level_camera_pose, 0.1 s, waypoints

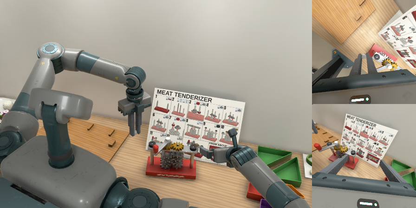R 270 941 1074, -14 54 83, 99 0 17, 128. L -64 954 1185, 0 100 0, 82 0 58, 18. Base. Camera 1169, 1 57 82, 100 -2 0
R567735519486554583599500517128 L484739546500600500582500558018 B500500500

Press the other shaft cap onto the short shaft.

L497733546500600500581500558000
